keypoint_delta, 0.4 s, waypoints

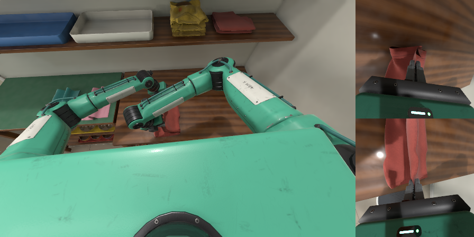R -84 594 256, 40 89 23, 88 -44 17, 3. L -76 629 482, 42 89 20, 91 -42 -1, 3. Base. Camera 1467, 0 90 45, 100 0 0

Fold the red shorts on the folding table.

R463540495518492503509494502 L471526496513492502522490504
